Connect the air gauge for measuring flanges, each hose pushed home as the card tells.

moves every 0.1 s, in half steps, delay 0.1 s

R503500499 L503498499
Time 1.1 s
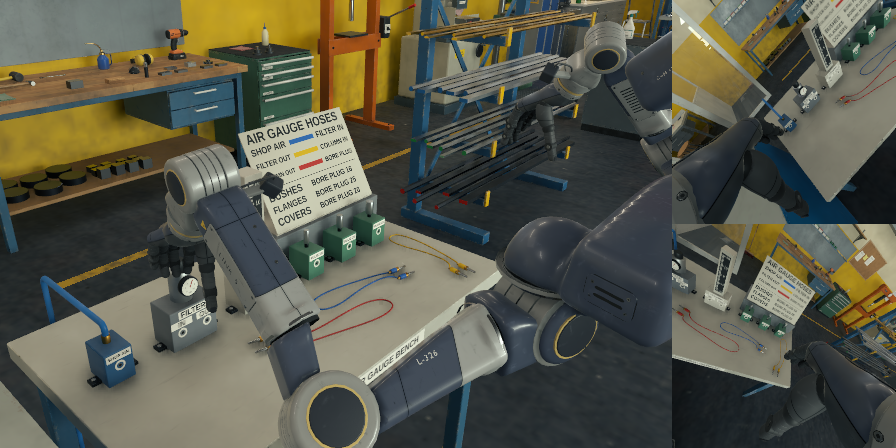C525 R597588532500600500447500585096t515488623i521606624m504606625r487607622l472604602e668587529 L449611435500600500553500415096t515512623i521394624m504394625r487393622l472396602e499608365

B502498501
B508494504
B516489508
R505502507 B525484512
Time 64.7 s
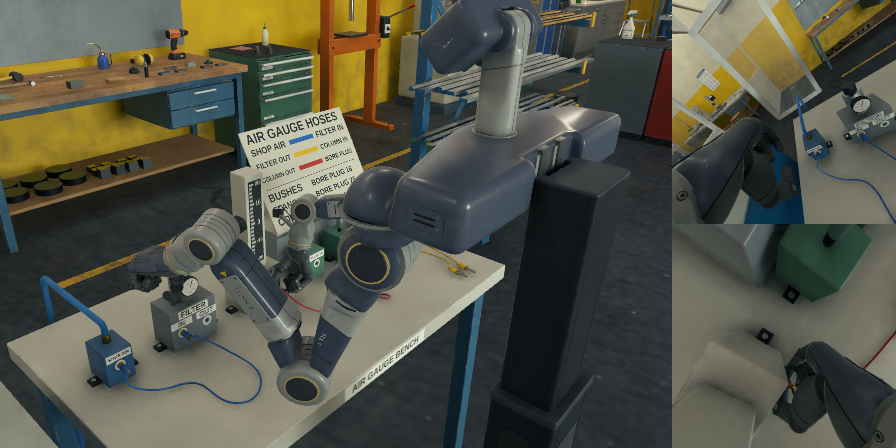C525 R464701573443565449546576545005t517532606i518561607m507545562r490542556l478542551e559637574 L420643476478597513582526449012t517472607i518434608m507456574r490460566l479461559e489666454

R554468502t500496500i499505500m500499506r500499503l501498505e551500522
R569460501t500500499i499501501m500501507r500499507l500499504
R575458498501496501500t500502500m500500506l500499503
R575460495503488503500t500501500m500500505l500500503
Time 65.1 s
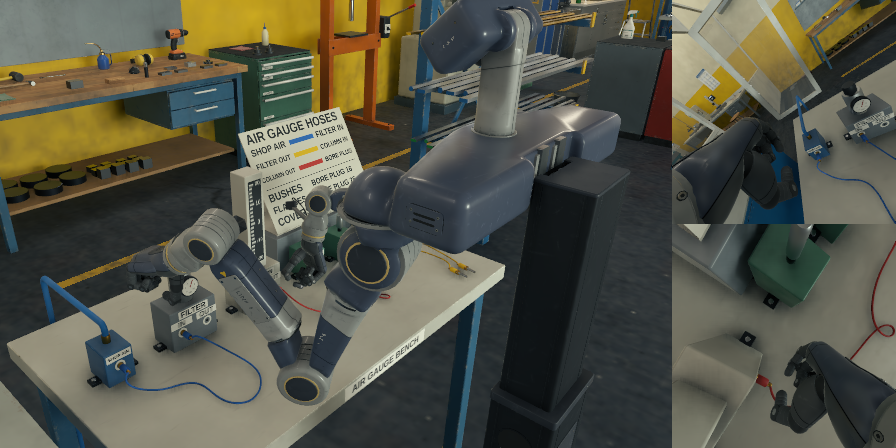C525 R474695573442565450546576545012t517528606i517566607m507544568r490541560l479540555e569638578 L420643476478597513582526449012t517472607i518434608m507456574r490460566l479461559e489666454

R578466503510468510500r500500502l500500503e579502513
R578472515517448517500m500500502r500500502
R575478523520438520500r500500502l500500502
R571482525520436520500e579494496
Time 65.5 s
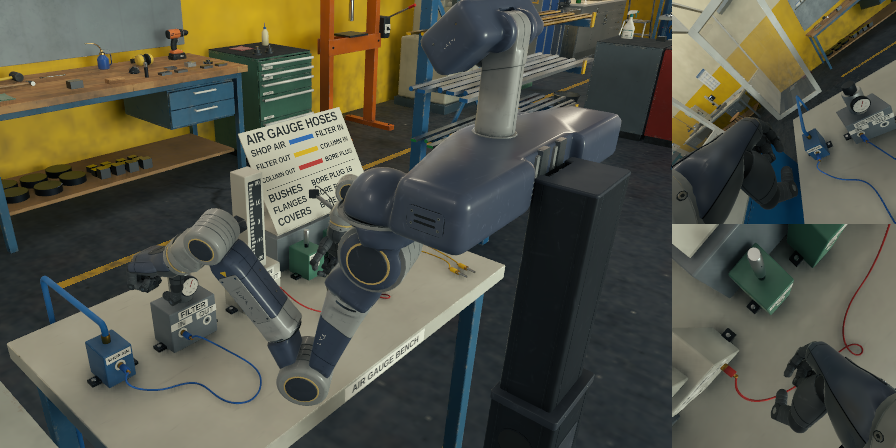C525 R491687574450565443529575560010t517529606i517565608m507544573r490541565l478539558e587639580 L420643476478597514582526449012t517472607i518434608m507456574r490460566l479461559e489666454

R570486523520436520500l501500501
R568488525521436521500
R570490526521434521500e569492487
R571488528520434520500
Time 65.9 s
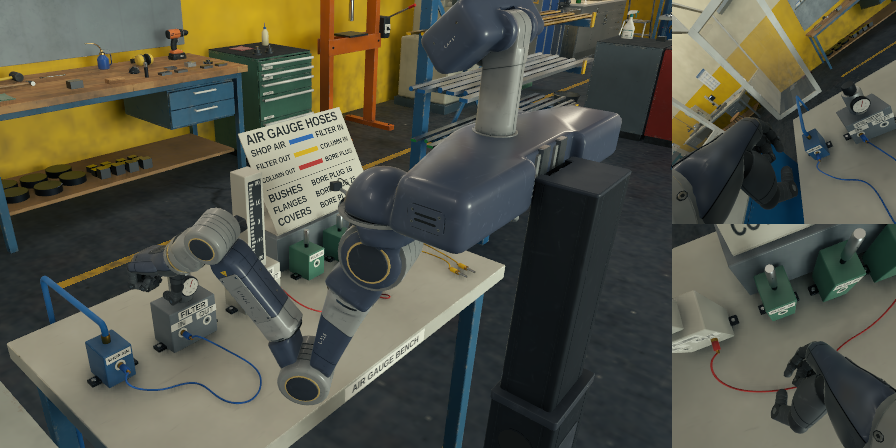C525 R509684580472569433479563575010t517529606i517565608m507544574r490541566l479539559e609638577 L420643477478597513582526449012t517472607i518434608m507456574r490460566l479461559e489666454

R571490528520436520500
R568490528521436521500
R567492526521436521500e544492481
R568492525521436521500
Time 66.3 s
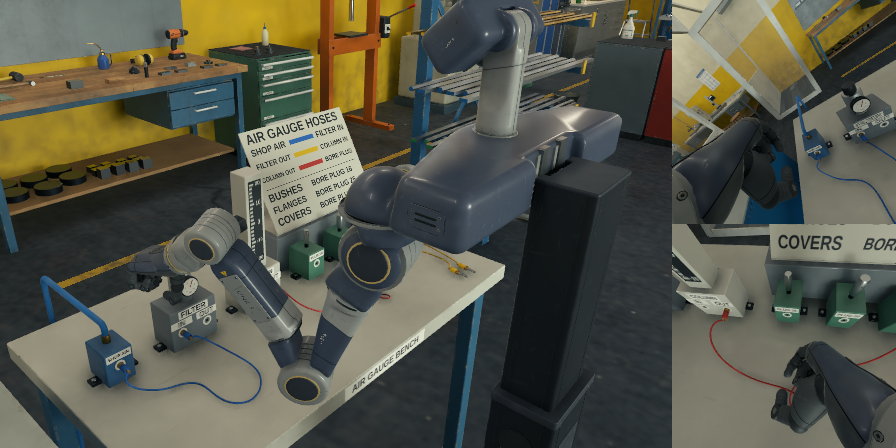C525 R523683586491576436441548565010t517529606i517565608m507544574r490541566l479539559e618637574 L420643477478597513582526449012t517472607i518434608m507456574r490460566l479461559e489666454

R570494526521436521500
R570496526521434521500
R570496526521434521500
R570496529521436521500e518490496
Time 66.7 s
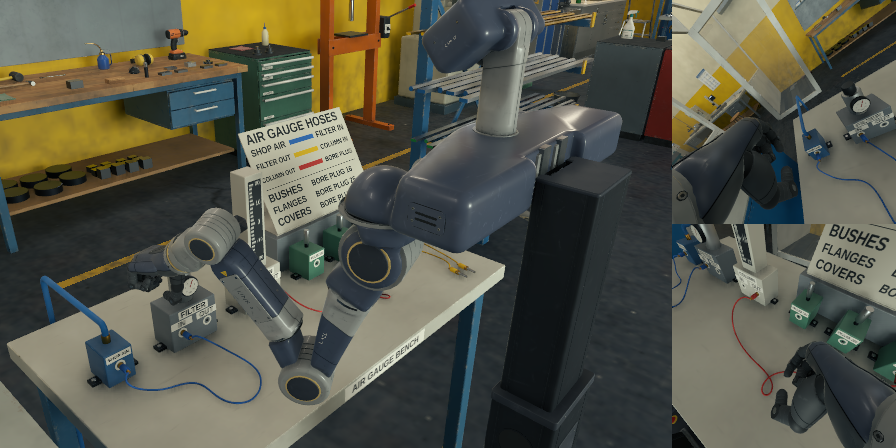C525 R541682593508586450408525530010t517529606i517565608m507544574r490541566l479539559e626636569 L420643477478597513582526449012t517472607i518434608m507456574r490460566l479461559e490666453

R571498528521436521500
R571500528521436521500
R570502526521436521500
R571502528521436521500e507484507
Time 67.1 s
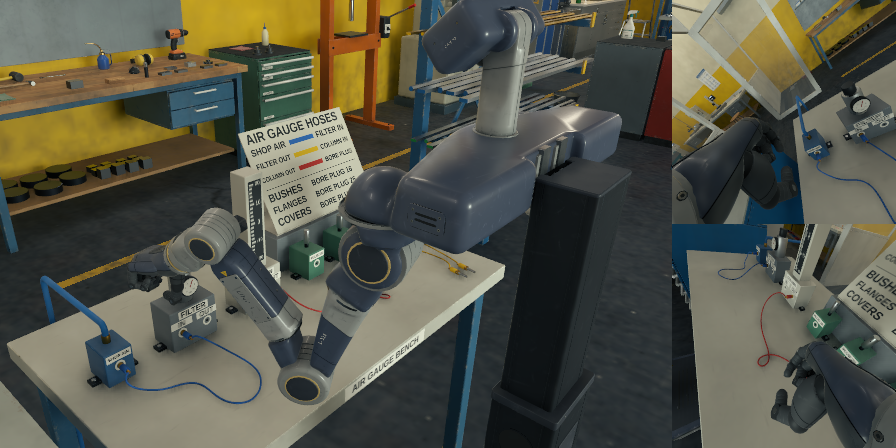C525 R554682600512594468401510491010t517529606i517565608m507544574r490541566l479539559e629635568 L420643477478597513582526449012t517472607i518434608m507456574r490460566l479461559e489666454

R572504529523434520500
R575510532521438518500
R574516533514456514500
R567522532509474508500
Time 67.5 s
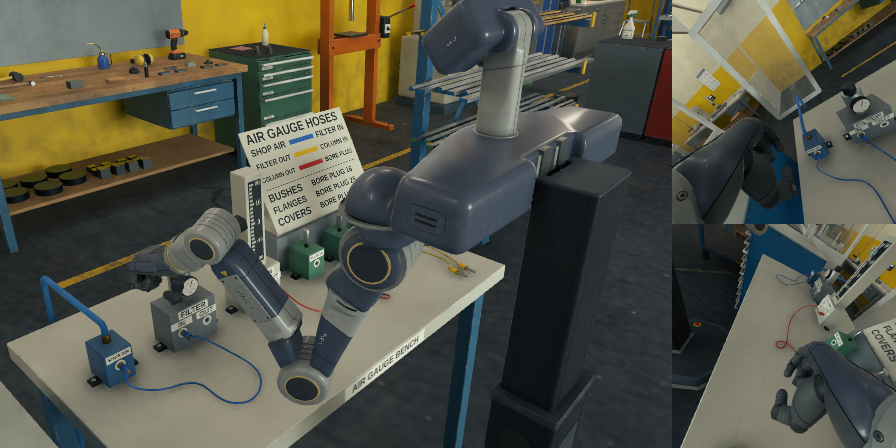C525 R570684607508599488415501447010t517529606i517565608m507544574r490541566l479539559e631632568 L420642477478597513582526449012t517472607i518434608m507456574r490460566l479461559e489666454

R547528526504486501500e496490510
R527530518
R511520508
R503506500
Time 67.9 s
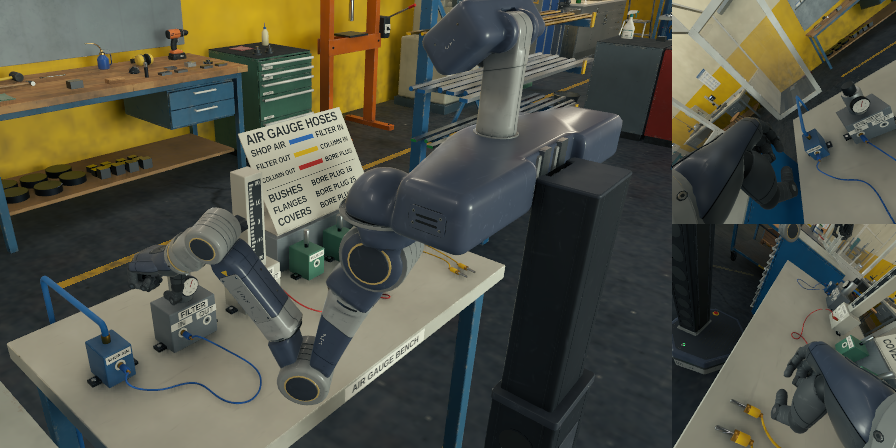C525 R581690614506600493422500437010t517529606i517565608m507544574r490541566l479539559e630631570 L421642477478597513582526449012t517472607i518434608m507456574r490460566l479461559e489666454

hold
hold
hold
hold
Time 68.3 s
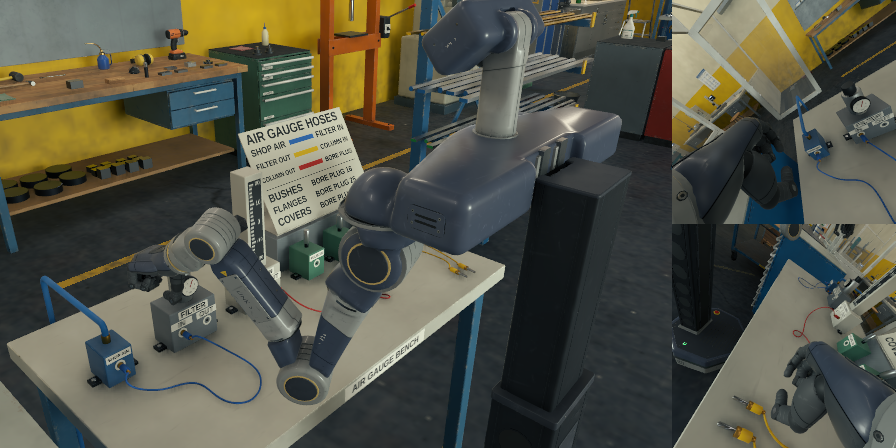C525 R581691614506600493422500437010t517529606i517565608m507544574r490541566l479539559e630631570 L420642477478597513582526449012t517472607i518434608m507456574r490460566l479461559e489666454

hold
R497498497
hold
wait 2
B500496500
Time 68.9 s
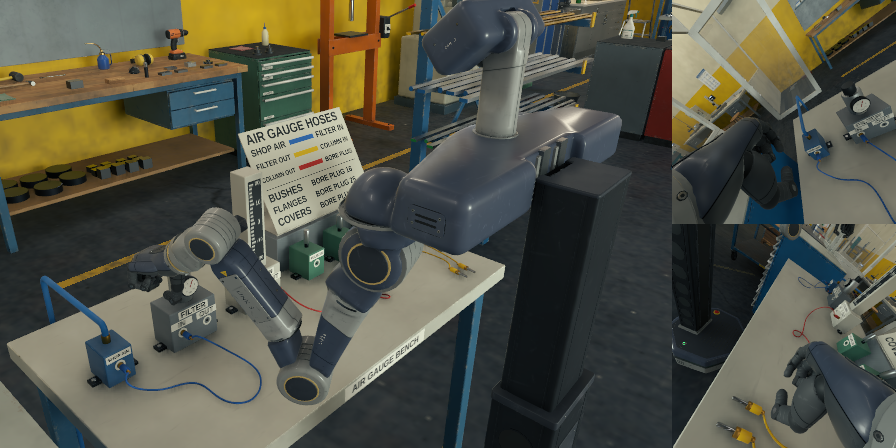C525 R581691614506600493422500437010t517529606i517565608m507544574r490541566l479539559e630631570 L420643477478597513582526449012t517472607i518434608m507456574r490460566l479461559e489666454

B499485501
B498471501
R507502504500500503500 B497461502
B497459501
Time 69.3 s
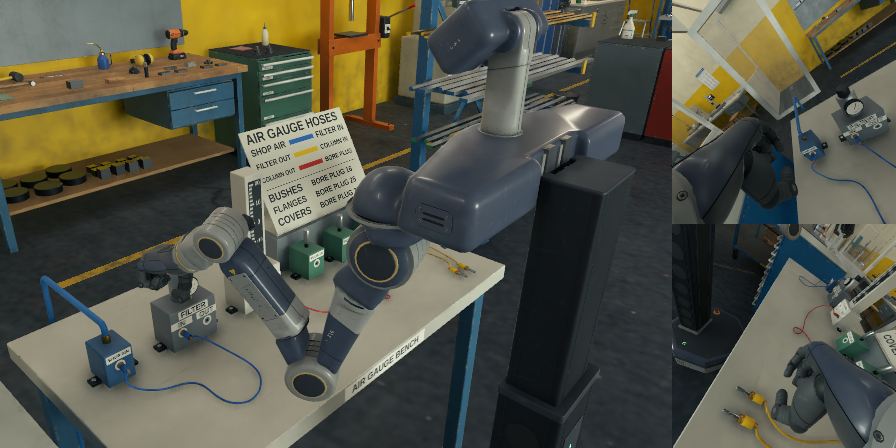C525 R585690619506600494423501437010t517529606i517565608m507544574r490541566l479539559e634631575 L425643481479597514582525449012t517472607i518434608m507456574r490460566l479461559e493666458

B498467501
B499482501
hold
hold
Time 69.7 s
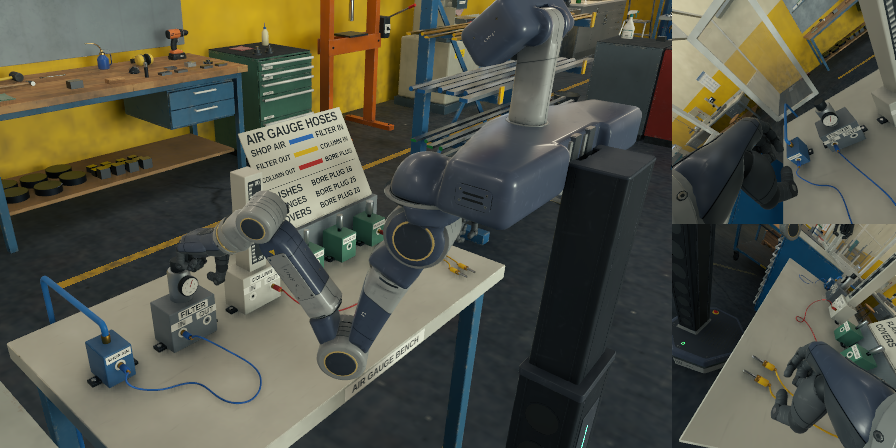C525 R595691629505600493423499436010t517529606i517565608m507544574r490541566l479539559e644631584 L436642491478597513582526449012t517472607i518434608m507456574r490460566l479461559e503666467

hold
hold
hold
hold
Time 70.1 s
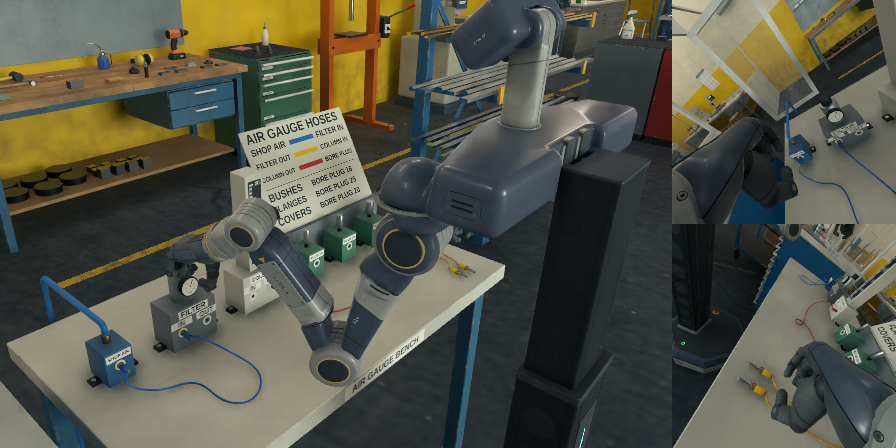C525 R593690627505600493423500436010t517529606i517565608m507544574r490541566l479539559e643631584 L434643489478597514582526450012t517472607i518434608m507456574r490460566l479461559e503666467

hold
hold
hold
R499500496
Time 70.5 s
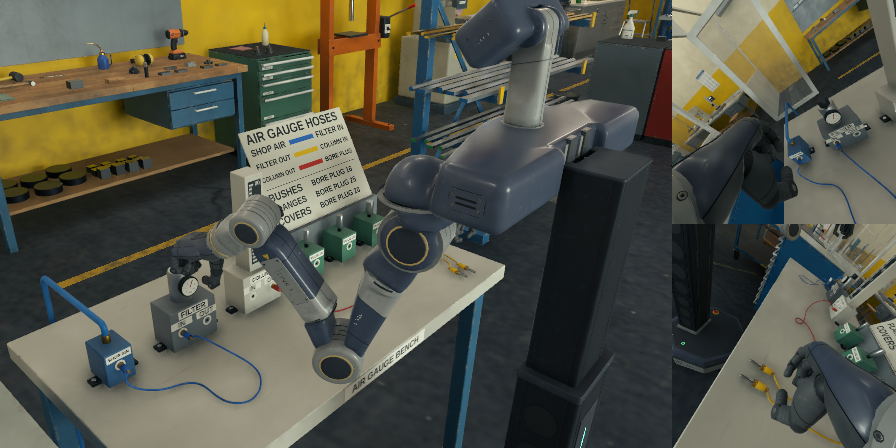C525 R594690628505600493423500436010t517529606i517565608m507544574r490541566l479539559e643631584 L435643490478597513582526449012t517472607i518434608m507456574r490460566l479461559e503666467

R503518494
R503538492 L503498500
R503556489
R503564486500498500500
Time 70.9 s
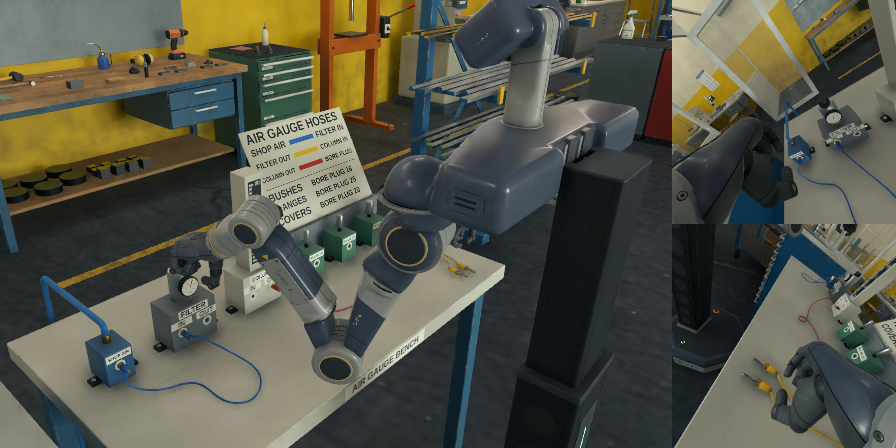C525 R594696627505600493423500436010t517529606i517565608m507544574r490541566l479539559e643633583 L435642490478597513582526449012t517472607i518434608m507456574r490460566l479461559e503666467

R503560486
R500552489e487514499
R501540493
R501526496
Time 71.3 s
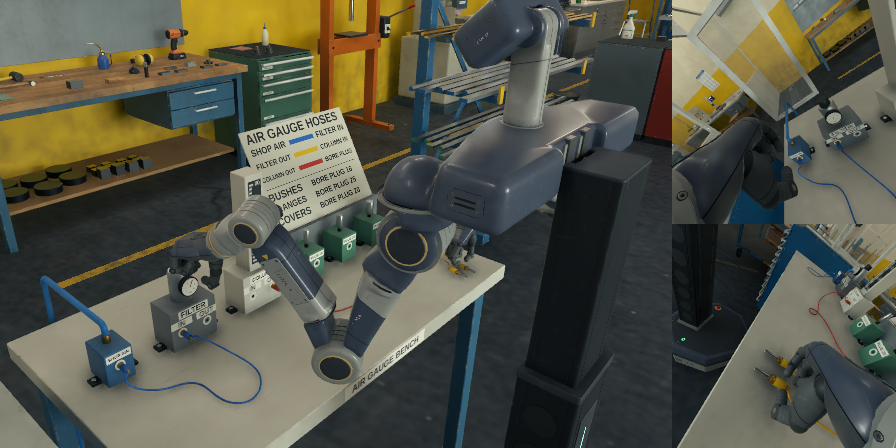C525 R595709625505600493423500436010t517529606i517565608m507544574r490541566l479539559e640638582 L435642490478597513582526449012t517472607i518434608m507456574r490460566l479461559e503666467

R501514496
hold
R500498497
Rt500505500i500495500
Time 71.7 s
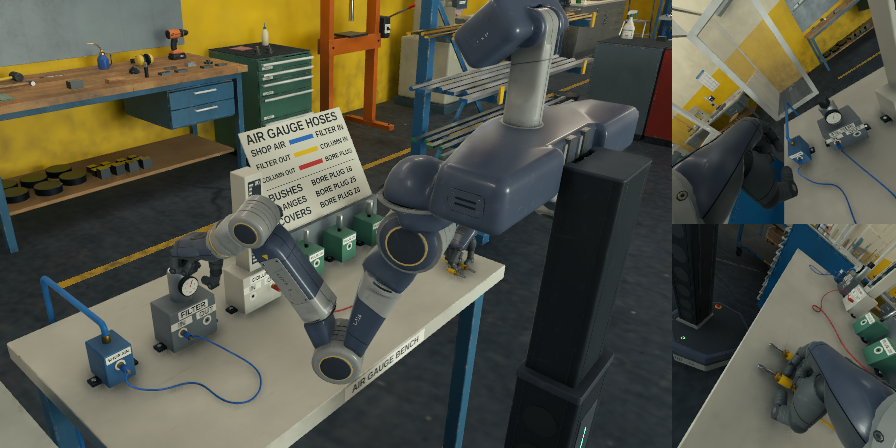C525 R595712624505600493423500436010t517529606i518564608m507544574r490541566l479539559e639639582 L435642490478597513582526449012t517472607i518434608m507456574r490460566l479461559e503666467

hold
Ri500495500
Ri500495500
Rt501500499i501497499
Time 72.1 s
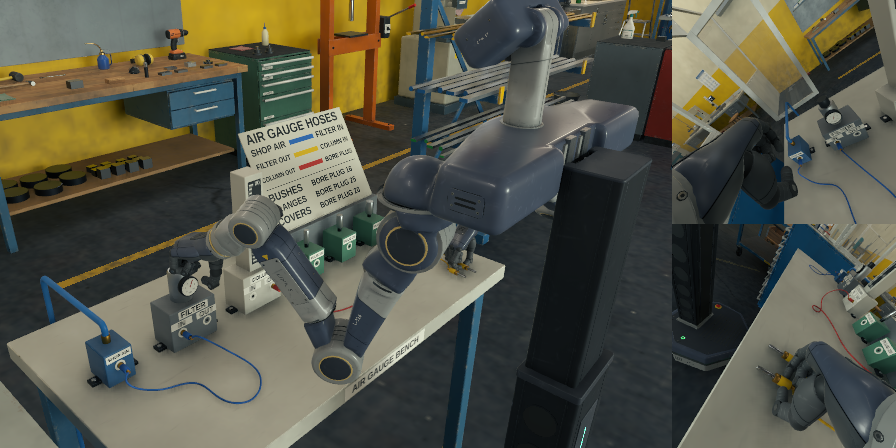C525 R595712624505600493423500436003t517533606i518560608m507544574r490541566l479539559e639639582 L435642490478597513582526449012t517472607i518434608m507456574r490460566l479461559e503666467

Rt501508495i502491494m500500498r500500498l500500498
Rt502515491i503486490m500500497r500500497
Rt502517490i503485490m500500497l500500497
Rt502517491i503484491m500500497r500500497
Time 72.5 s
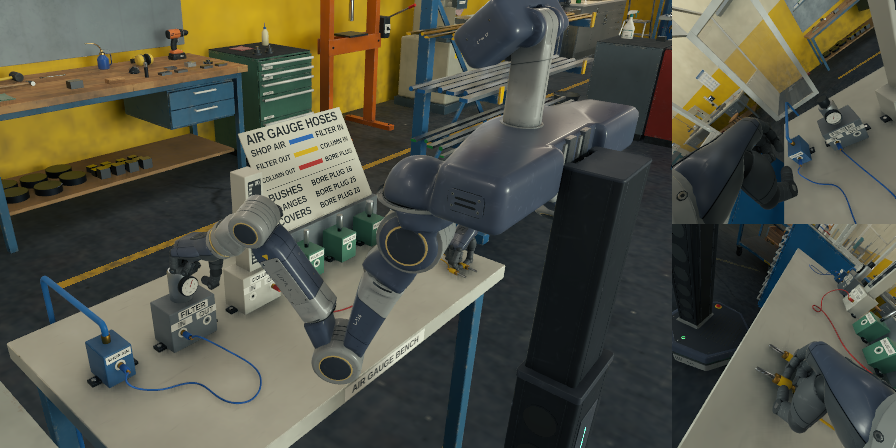C525 R595712624505600493423500436001t518535605i519557606m507544572r490541564l479539557e639639582 L435642490478597513582526449012t517472607i518434608m507456574r490460566l479461559e503666467

Rm500500497r500500497l501501498
Rm500500497l501501498
Rm500500497r500500497l500501498
hold
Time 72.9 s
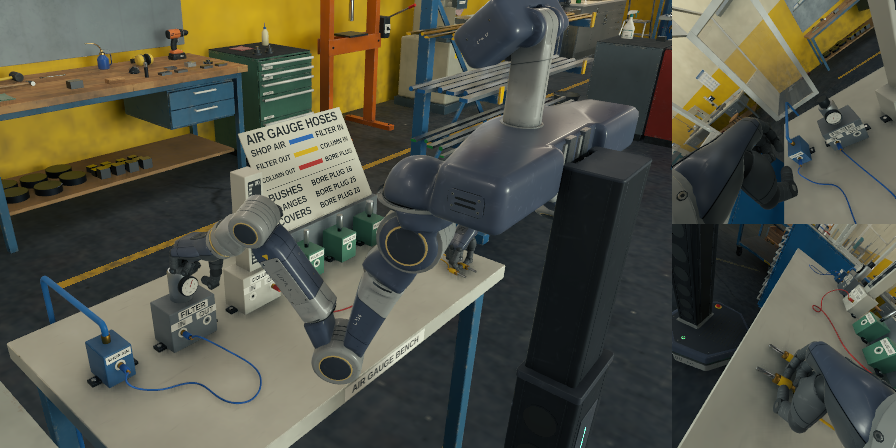C525 R595712624505600493423500436000t517535605i519557607m507544568r490541561l479540555e639639582 L435642490478597513582526449012t517472607i518434608m507456574r490460566l479461559e503666467

Rm500500497r500501497l500500498
hold
R501498499m500500497r500501498l500501498
hold
hold
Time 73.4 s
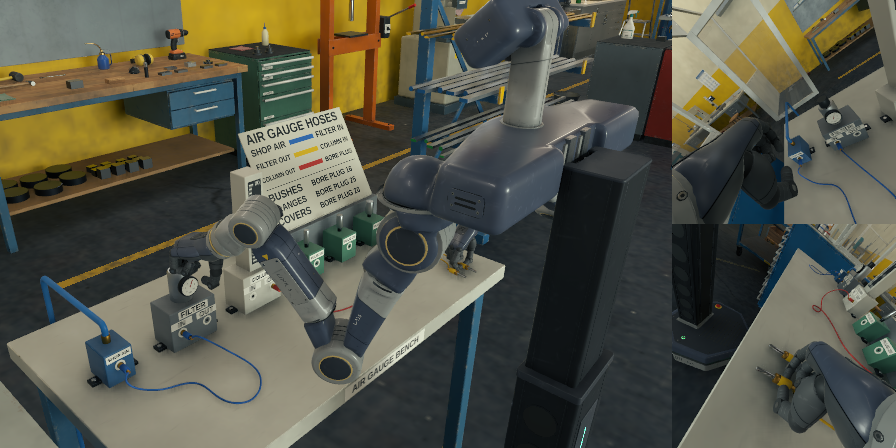C525 R595712624505600493423500436000t517535605i519557607m507544564r490542557l478541552e639639582 L435642490478597513582526449012t517472607i518434608m507456574r490460566l479461559e503666467

Rm500501499r500501499
hold
R500496497
R491480494
R480462489499504499500
R465458482494522492500
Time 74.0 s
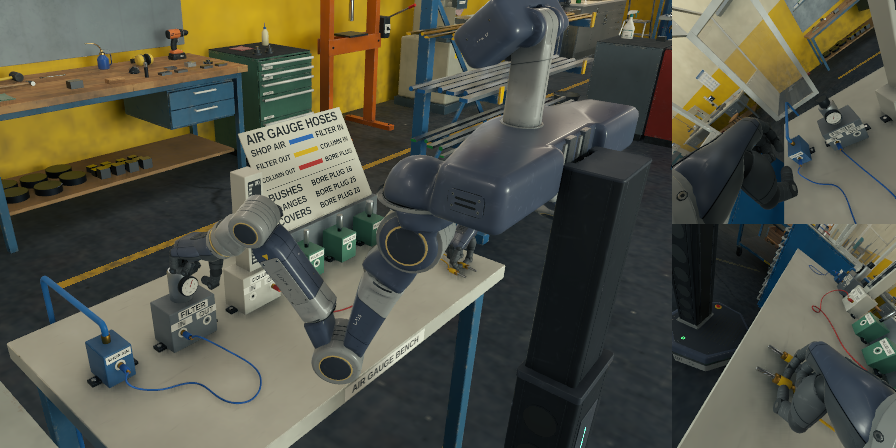C525 R594710624505600493423500436001t517535605i519557607m507545563r490542556l478542551e639639582 L435642490478597513582526449012t517472607i518434608m507456574r490460566l479461559e503666467

R452464478487540484500
R449472478482554482500e503502497
R453480482482560482500
R455484483480562480500
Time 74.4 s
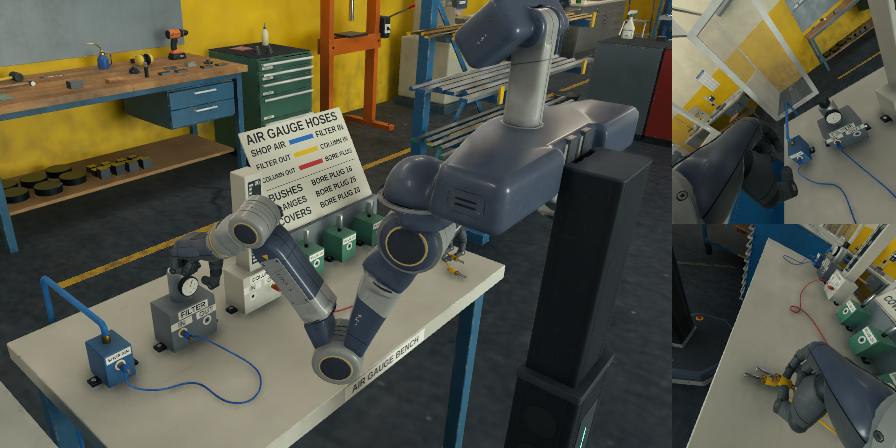C525 R585703620512598482409504458001t517535605i519557607m507545563r490542556l478542551e641639580 L435642490478597513582526449012t517472607i518434608m507456574r490460566l479461559e503666467

R455488483480562480500
R456488482480562480500e503504494
R457488480480564480500
R459490482480564480500
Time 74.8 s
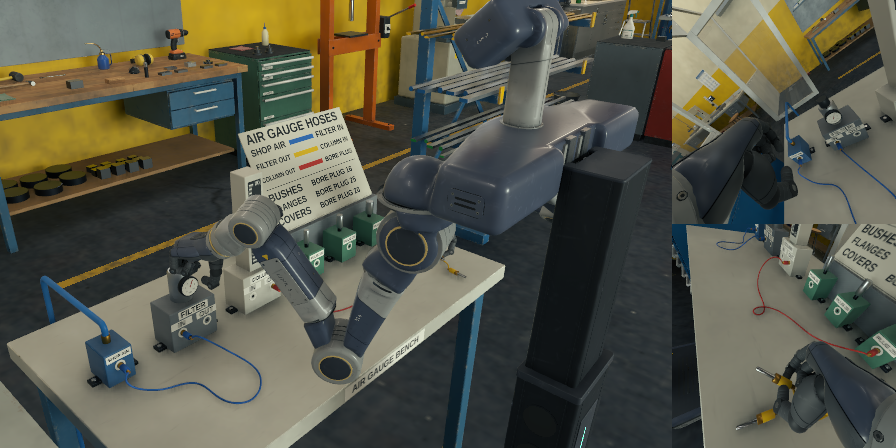C525 R575700616513591462401515502001t517535605i519557607m507545563r490542556l478542551e641641579 L435642490478597513582526449012t517472607i518434608m507456574r490460566l479461559e503666467

R459492482480562480500
R459492482480562480500e499500501
R457492480480562480500
R460490480480562480500
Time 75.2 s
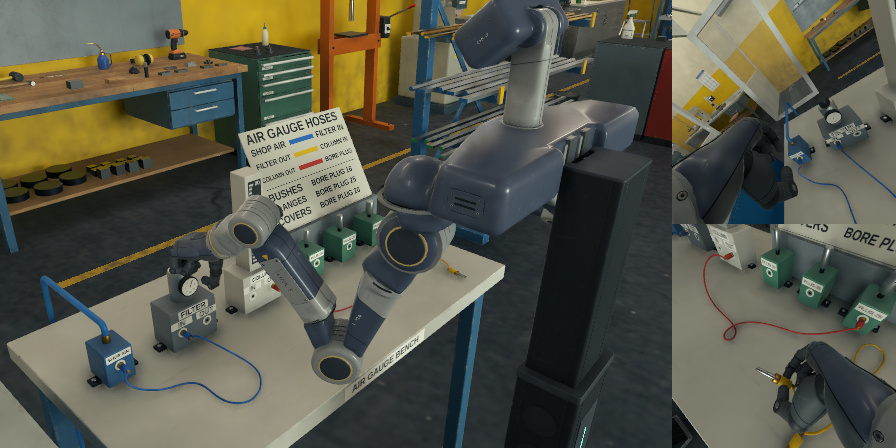C525 R565698612504583444416533542001t517535605i519557607m507545563r490542556l478542551e642642577 L435642490478597513582526449012t517472607i518434608m507456574r490460566l479461559e503666467

R459492479479562479500
R459494479479564479500
R460494478480564480500e486500511
R460494478480562480500
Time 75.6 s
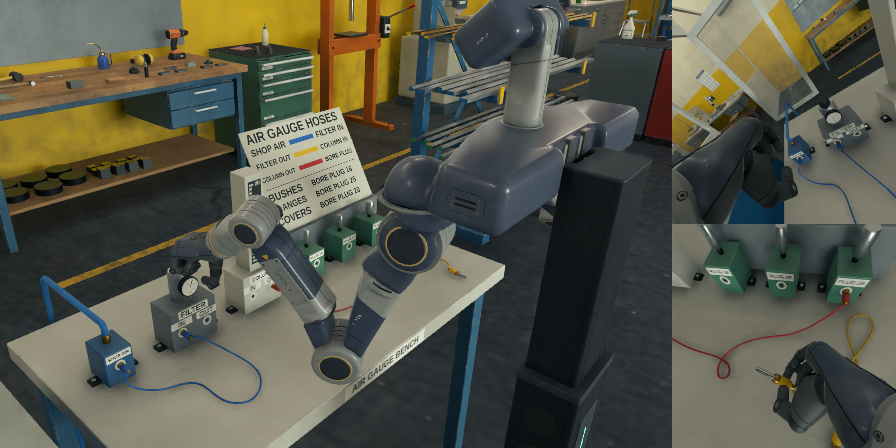C525 R556696607487574434449553568001t517535605i519557607m507545563r490542556l478542551e640643578 L435642490478597513582526449012t517472607i518434608m507456574r490460566l479461559e503666467

R460494478480562477500
R460496478479562479500
R460496478480562480500
R459496476480562480500e462506519
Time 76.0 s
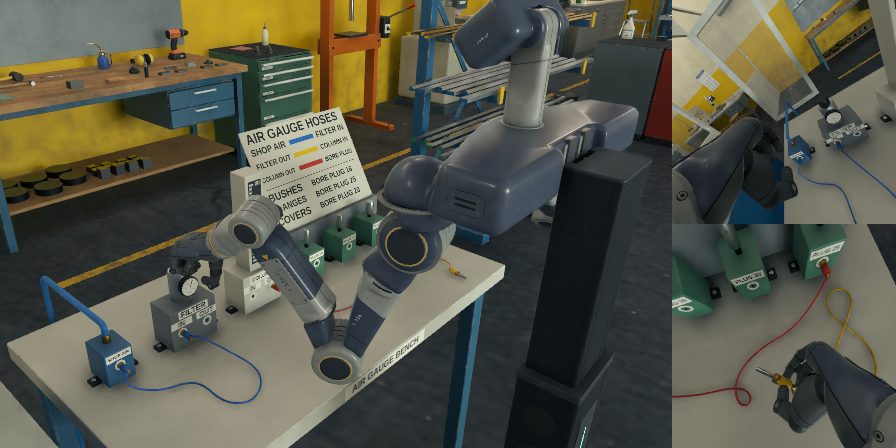C525 R546695603467567434493568573001t517535605i519557607m507545563r490542556l478542551e635644580 L435642490478597513582526449012t517472607i518434608m507456574r490460566l479461559e503666467

R457494475479562479500
R459494476480562477500
R462496476480558480500
R477498486489536489500
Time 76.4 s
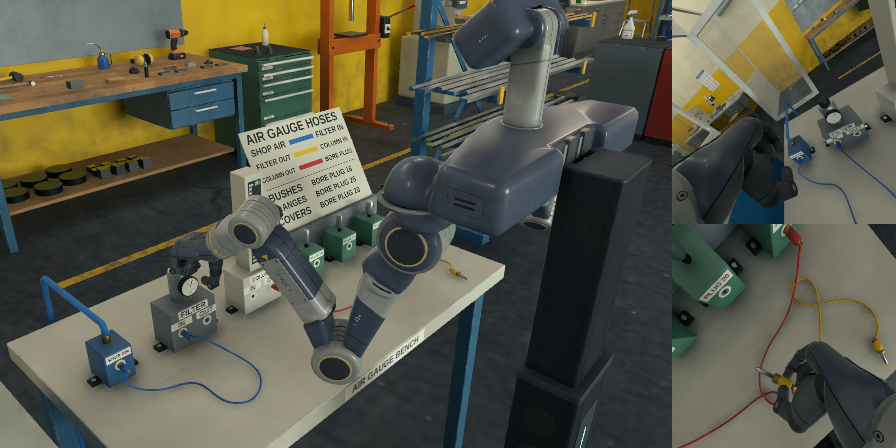C525 R536694598448564444535576555001t517535605i519557607m507545563r490542556l478542551e627645584 L435642490478597513582526449012t517472607i518434608m507456574r490460566l479461559e503666467

hold
R501498499500502500500
hold
hold
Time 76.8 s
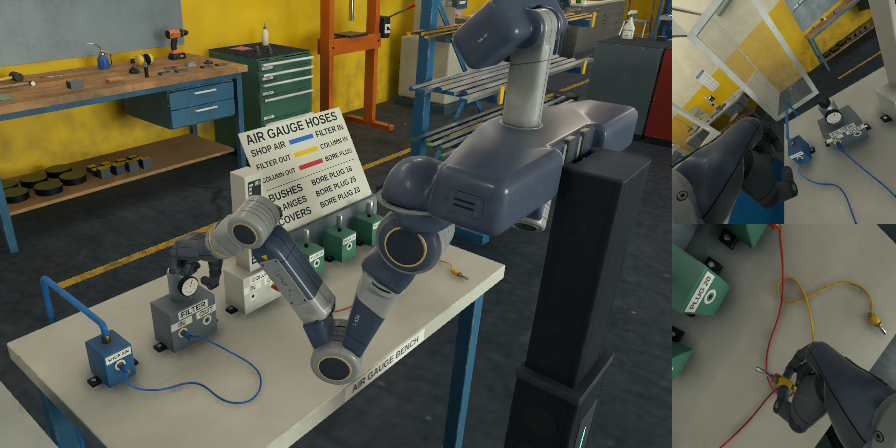C525 R533694597443564449547576544001t517535605i519557607m507545563r490542556l478542551e623647584 L435642490478597513582526449012t517472607i518434608m507456574r490460566l479461559e503666467

hold
hold
hold
hold
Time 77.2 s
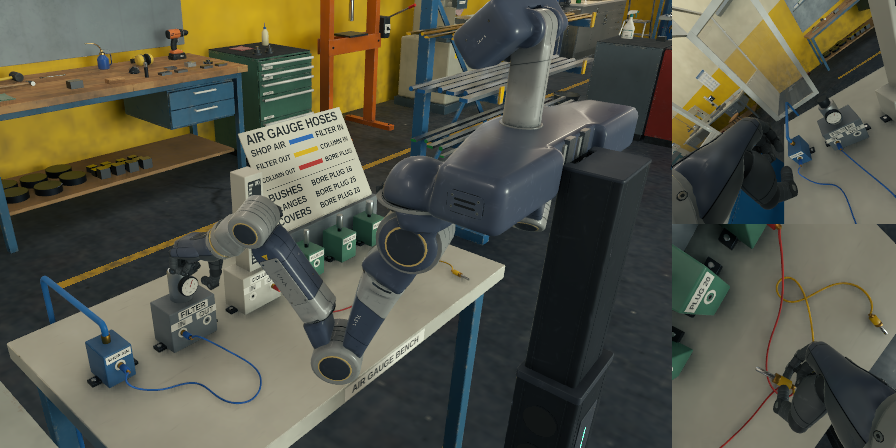C525 R533694597443564449547576544001t517535605i519557607m507545563r490542556l478542551e623647584 L435643490478597513582526449012t517472607i518434608m507456574r490460566l479461559e503666467

B500505500
B500517500
B500531499
B501543499
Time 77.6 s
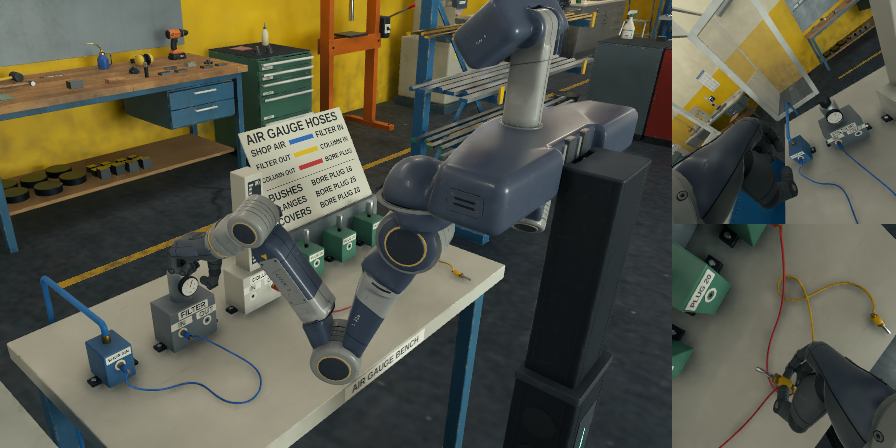C525 R532694596443564449546577544001t517535605i519557607m507545563r490542556l478542551e621647582 L434642489478597513582526449012t517472607i518434608m507456574r490460566l479461559e501666465

B501552500
R496498493 B501558500
B500559500
B500557499
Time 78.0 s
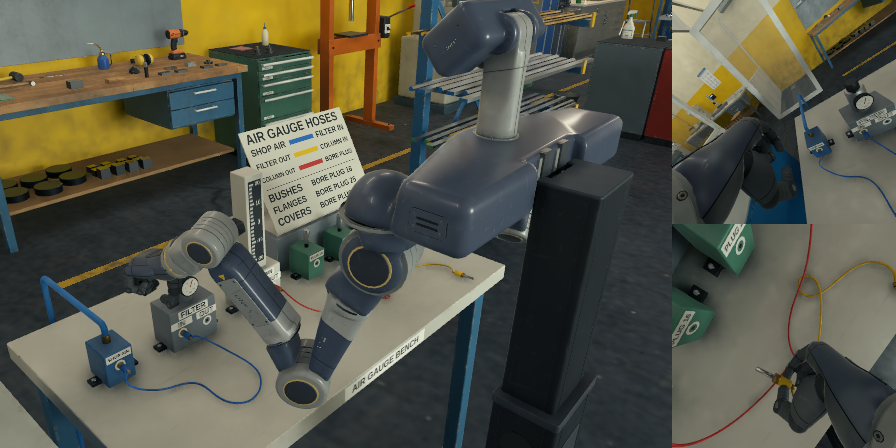C525 R516694579443565449547576544001t517535605i519557607m507545563r490542556l478542551e606647566 L417643471478597513582525450012t517472607i518434608m507456574r490460566l479461559e486666449

B501552499
B501544500
B500532500
B500519500
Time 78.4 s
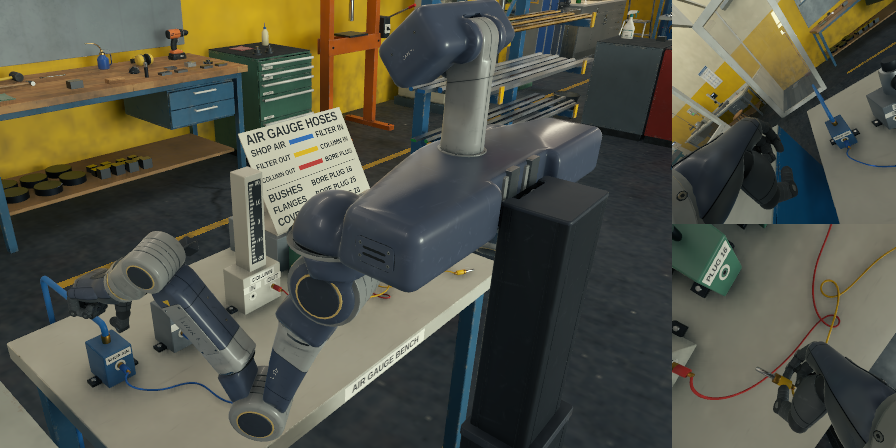C525 R500694561443565450547576544001t517535605i519557607m507545563r490542556l478542551e591647549 L402643454478597514582526449012t517472607i518434608m507456574r490460566l479461559e471666433

hold
hold
hold
hold
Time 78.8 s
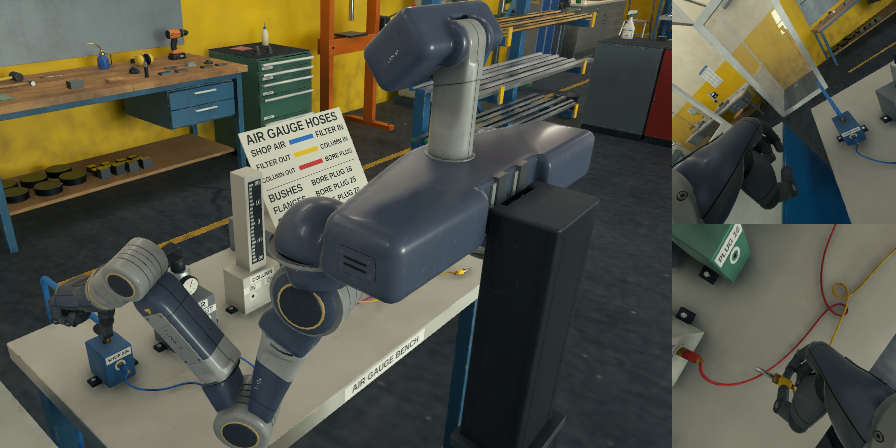C525 R498694558443564449547576544001t517535605i519557607m507545563r490542556l478542551e588647546 L399642451478597513582526449012t517472607i518434608m507456574r490460566l479461559e468666429

hold
hold
hold
hold
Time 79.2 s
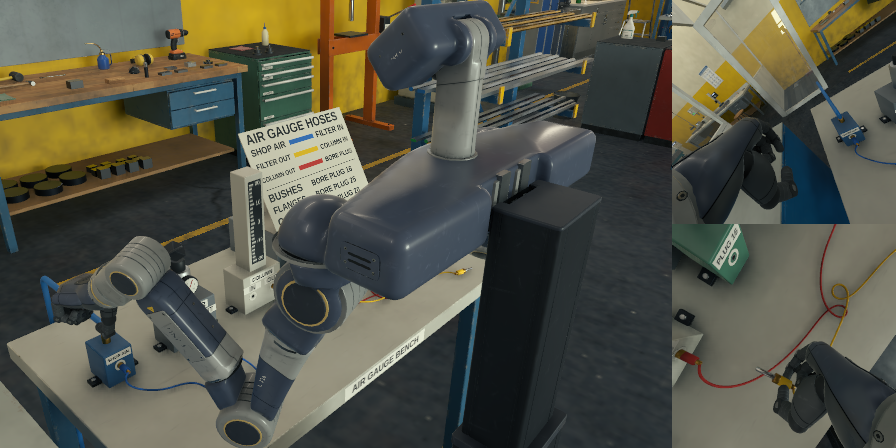C525 R498694559443564449547576544001t517535605i519557607m507545563r490542556l478542551e588647546 L399643451478597513582526449012t517472607i518434608m507456574r490460566l479461559e468666429

hold
hold
hold
hold
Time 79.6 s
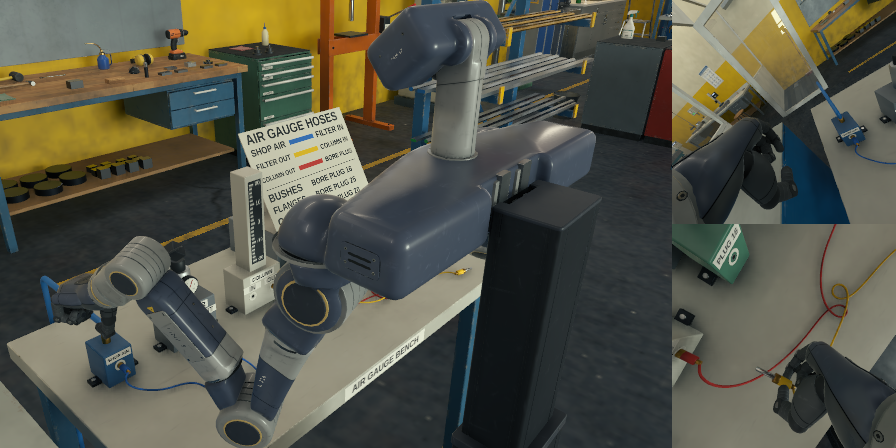C525 R498694559443564449547577544001t517535605i519557607m507545563r490542556l478542551e588647546 L399642452478597513582526449012t517472607i518434608m507456574r490460566l479461559e468666429

hold
hold
R493480490
R479462479
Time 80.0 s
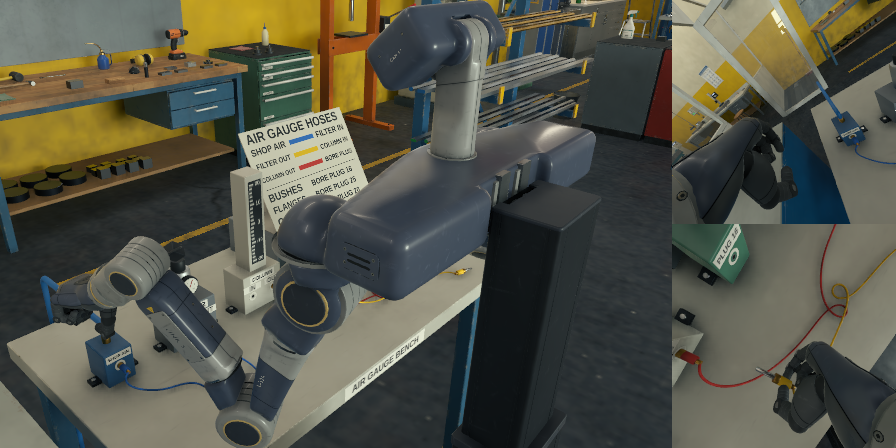C525 R498694559443564449547576544001t517535605i519557607m507545563r490542556l478542551e588647546 L399643452478597513582526449012t517472607i518434608m507456574r490460566l479461559e468666429

R453464459
R429478441e439496522
R410494431
R400508427e410500512
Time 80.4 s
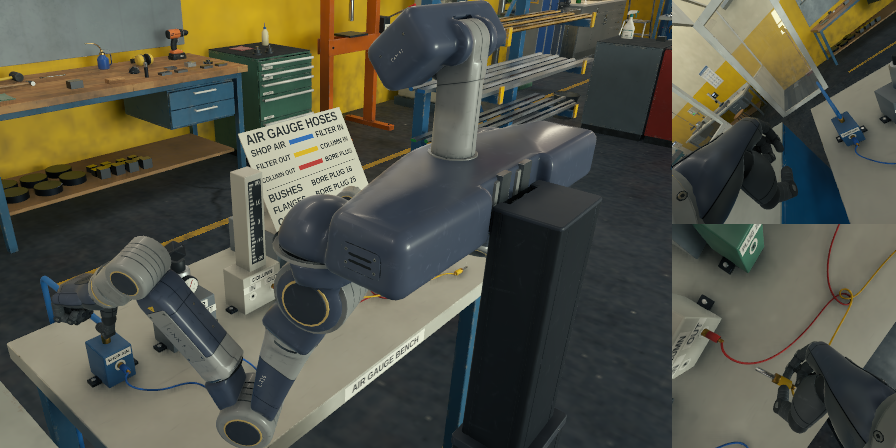C525 R485687549443565449547576544001t517535605i519557607m507545563r490542556l478542551e575646550 L399643452478597513582526449012t517472607i518434608m507456574r490460566l479461559e468666429

R398520424
R400524427e401498495
R402530431
R403534441
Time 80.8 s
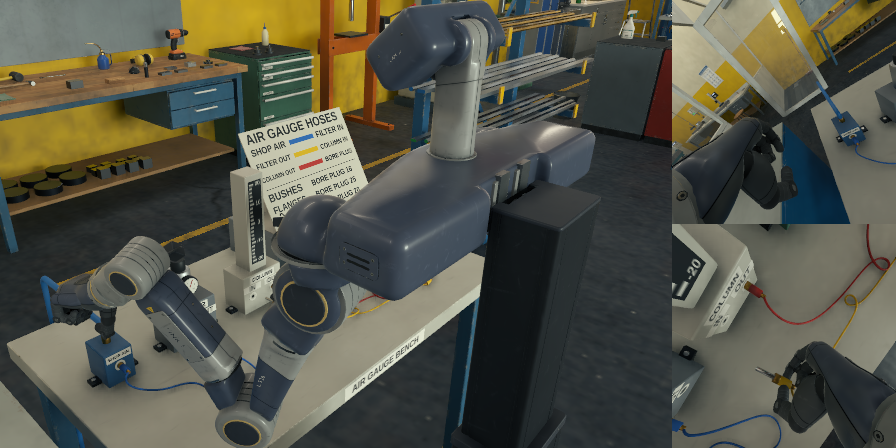C525 R465691535443565449547576544001t517535605i519557607m507545563r490542556l478542551e559645550 L399643452478597513582526449012t517472607i518434608m507456574r490460566l479461559e468666429

R412534453e412490478
R425530465
R442526485
R459520499
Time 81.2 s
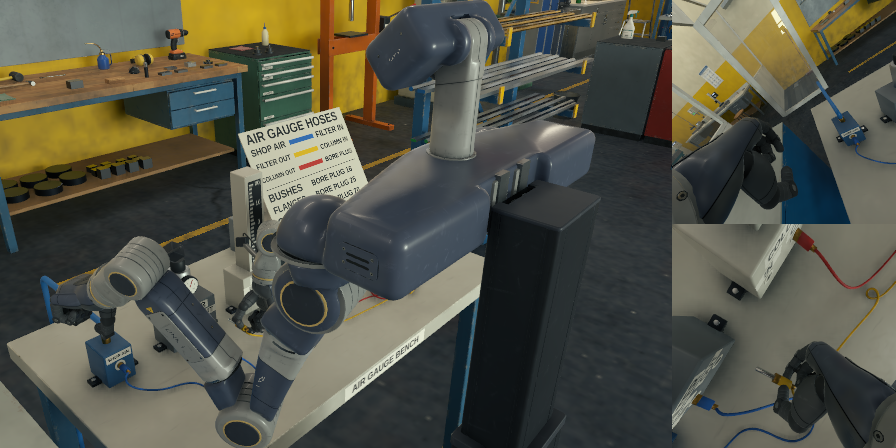C525 R446699524443565449547576544001t517535605i519557607m507545563r490542556l478542551e539644546 L399643451478597513582526449012t517472607i518434608m507456574r490460566l479461559e468666429

R480510506
hold
hold
R503498500
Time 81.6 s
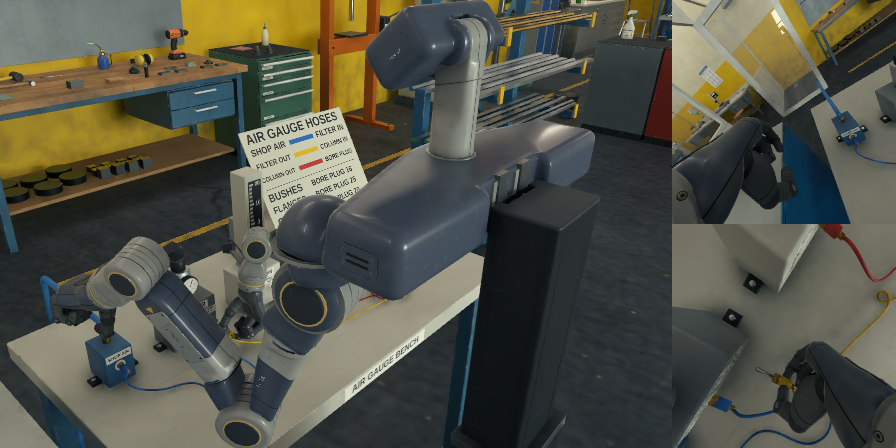C525 R440702524443565449547576544001t517535605i519557607m507545563r490542556l478542551e534643543 L399643451478597513582526449012t517472607i518434608m507456574r490460566l479461559e468666429

R500500500
R492500506500502500500
R483498514499504499500
R482498516
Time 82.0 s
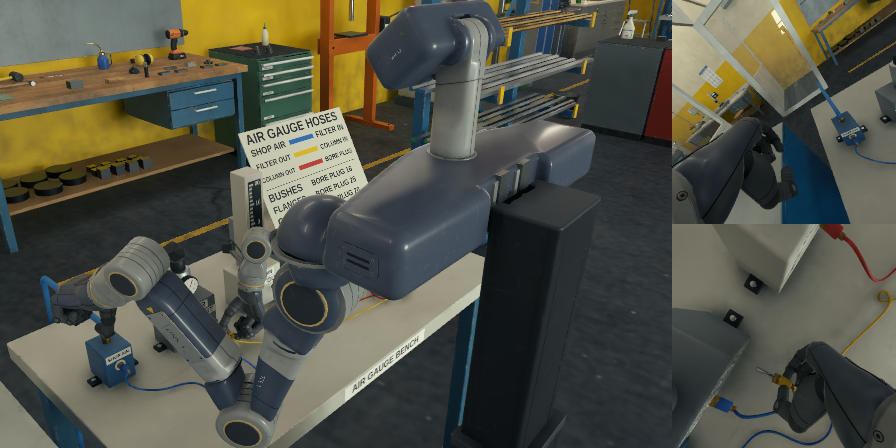C525 R439702525442564450547576544001t517535605i519557607m507545563r490542556l478542551e533642543 L399643451478597513582526449012t517472607i518434608m507456574r490460566l479461559e468666429

R483498514
R487498513
R492498511
R493498510
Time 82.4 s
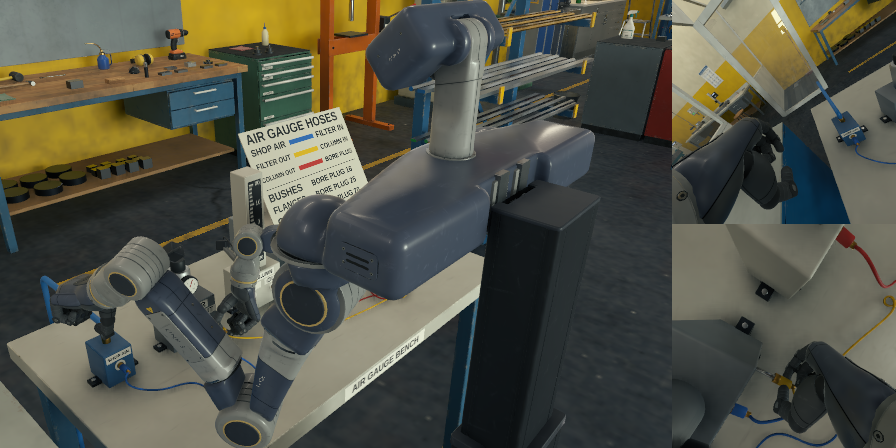C525 R435702528442565450548576543001t517535605i519557607m507545563r490542556l478542551e529640542 L399643451478597513582526449012t517472607i518434608m507456574r490460566l479461559e468666429

R493498507
Rt503517491
hold
hold
